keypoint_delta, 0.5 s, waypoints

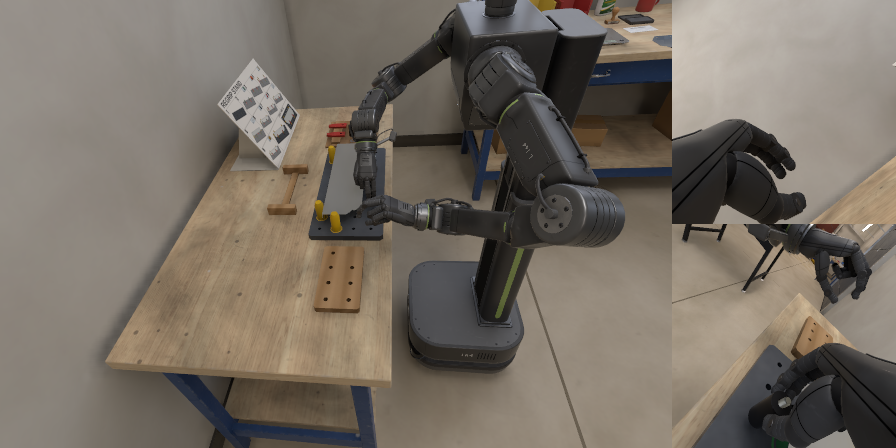R 31 670 848, 0 100 -4, -12 -4 -99, 17, tips 13 24 104, 20 54 105, 5 54 105, -9 36 47, -18 35 43. L 5 589 649, -86 50 10, 50 86 -6, 22, tips 13 -22 104, 20 -57 105, 5 -57 105, -8 -34 55, -18 -33 50. Base. Camera 1593, -8 68 73, 99 11 0

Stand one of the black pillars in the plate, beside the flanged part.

R501515500500499505499499496t500498500i500502500m500502500r500500500l501499501 L500500500498496500503504499t500500500i500501500m500500500r500500500l500500499 B500500500
